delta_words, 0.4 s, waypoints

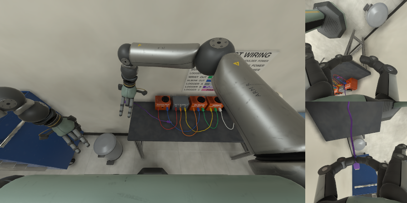R -142 490 384, -18 98 -3, -10 -5 -99, 0, tips 0 -11 129, 23 97 134, 0 7 131, -23 96 135. L -390 543 216, 18 98 5, -56 6 82, 16, tips 0 17 129, 23 -102 129, 0 -16 130, -23 -101 131. Base. Head 0 51. Camera 703, 0 78 63, 100 0 0

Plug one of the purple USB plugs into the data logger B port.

R left 5 up 52 away 1 cw 1 close 1t500502499i500504496m500495497r500504496 L right 0 tipaway 0 close 1t500500500i500501500m500499500r500498498 B500500500 E500499
